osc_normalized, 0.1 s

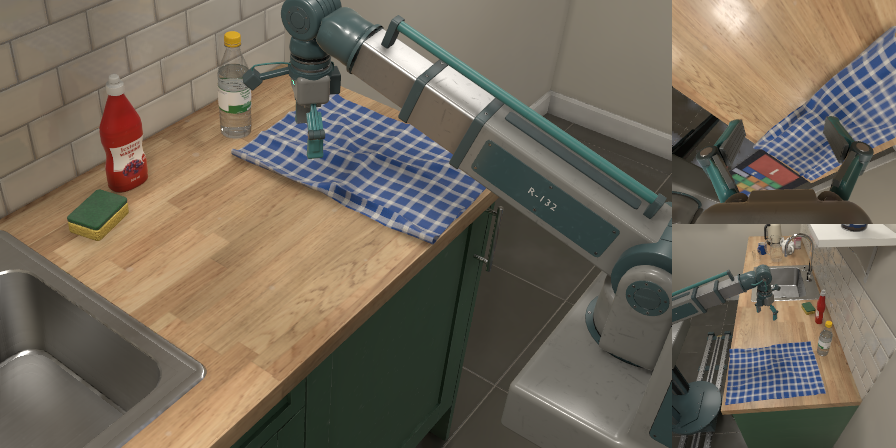R 639 47 341, 0 0 -100, 76 -65 0, 96. Base. Camera -102 983 1124, 46 -63 -63, -79 -61 4

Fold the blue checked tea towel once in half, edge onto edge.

done
